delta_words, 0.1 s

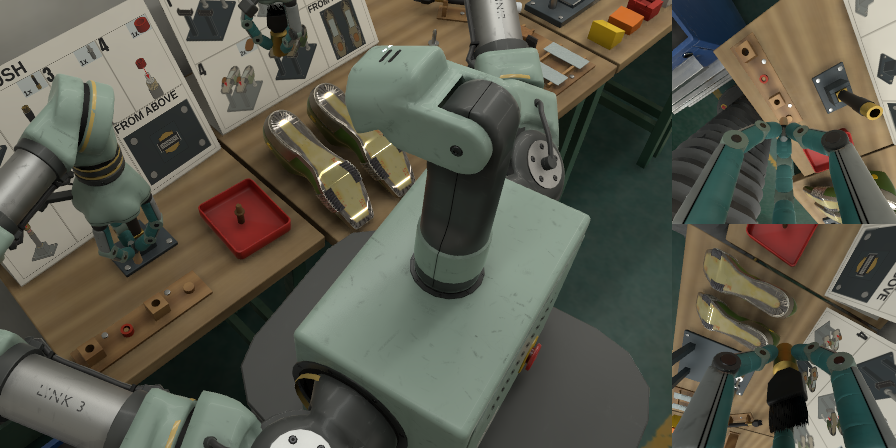R -98 655 904, 0 100 1, -64 -1 77, 21, tips 0 -16 147, 15 9 146, -18 10 147. L -290 735 554, 0 100 0, -68 0 73, 6, tips 0 11 146, 10 -6 147, -9 -5 147. Base. Camera 895, -1 78 62, 100 1 0

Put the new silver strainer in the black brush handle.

R right 0 close 15t499502499i494500498m510495496 L left 8 up 36 away 23 close 6t500496498i494503497m506504496
